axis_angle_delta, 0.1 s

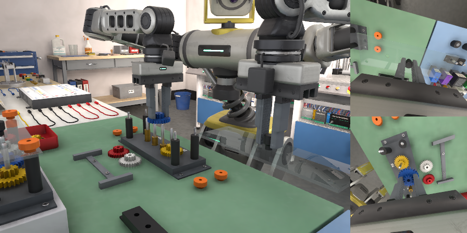R 370 32 120, 1 0 -100, 97 -25 1, 26. L 407 331 136, 0 -1 -100, 19 98 0, 17. Base. Camera 817 516 285, -70 -67 -26, -69 72 0

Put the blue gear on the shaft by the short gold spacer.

right position: -1.8 -0.7 -0.6; rotation: -0.27 0.28 -0.92 1.8; gripper: 0.0
left position: 0.0 0.0 0.1; rotation: 0.45 -0.53 0.72 0.1; gripper: 0.0
base: 0.0 0.0 0.0
